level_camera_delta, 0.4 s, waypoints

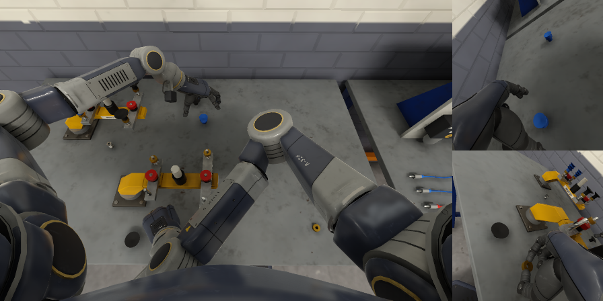R -161 558 68, 0 100 0, -65 0 76, 7, tips 17 30 106, 19 59 108, 6 45 63, -9 41 57, -22 41 51. L -84 520 464, 1 100 0, -94 1 -34, 96, tips 16 13 123, 24 -105 125, 6 -106 126, -10 -40 66, -22 -39 60. Base. Head 0 60. Camera 595, 0 87 50, 100 0 0

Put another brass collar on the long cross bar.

R500497500500500500493t500502498i501495498m500500500r499502499l500500500 L500500500t500500500i500499500m500500500r500499500l500500500 B500500500
